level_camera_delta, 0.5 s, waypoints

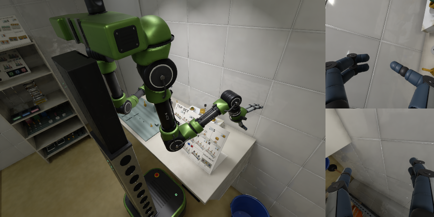R 431 644 664, 82 50 26, 43 -86 28, 126, tips 0 -75 146, 12 74 147, -12 74 147. L -2 725 1196, 97 1 25, 4 98 -17, 42, tips 0 30 129, 12 -29 131, -12 -29 131. Base. Camera 939, -7 61 79, 99 12 0

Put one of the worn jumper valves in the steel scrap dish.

R500500500t500500500i500500500m500500500 L589534444551561548499t500500500i500501500m500500500 B500500500
